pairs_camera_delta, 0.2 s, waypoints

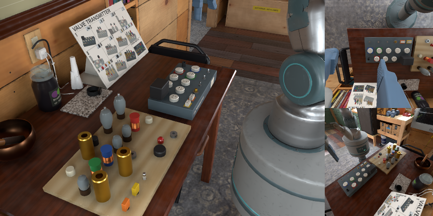R 140 -357 1112, 0 81 59, -65 45 -61, 89. Camera 696, 0 -80 -59

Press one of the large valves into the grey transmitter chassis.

position x=-81 y=+75 z=-41 rotation rx=+0.1 ry=+5.1 rz=+4.0 grip=-37
